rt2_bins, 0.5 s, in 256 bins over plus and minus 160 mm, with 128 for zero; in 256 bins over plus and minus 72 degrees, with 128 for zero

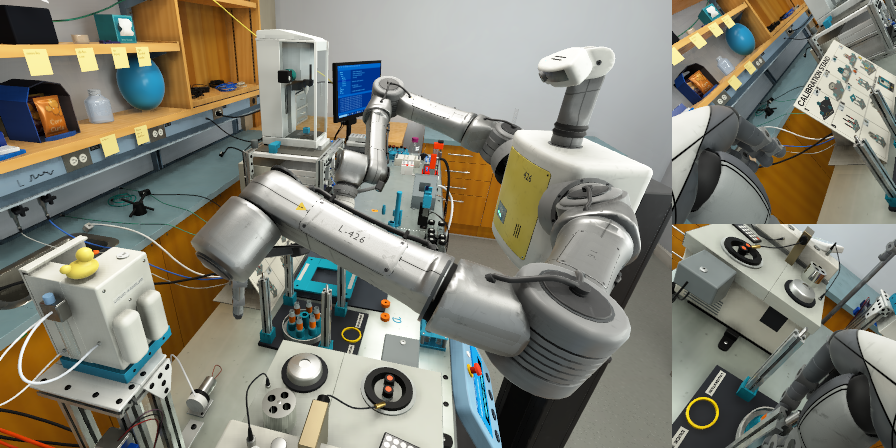R 547 17 225, 0 0 -100, 25 97 0, 5, tips 16 36 134, 19 66 135, 7 48 68, -12 47 60. L 725 335 351, 13 -23 -96, -50 83 -26, 104, tips 9 10 133, 25 -112 135, 6 -113 135, -11 -113 131. Base. Camera 528 829 731, 4 -89 -46, -100 -6 3

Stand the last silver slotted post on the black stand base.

0 128 127 125 128 128 128 255 129 128 128 128 128 128 128 128 128 128 128 128 128 128 128 128 128 128 0 128 128 128 128 128 128 128 128 128 128 128 128 128 128 128
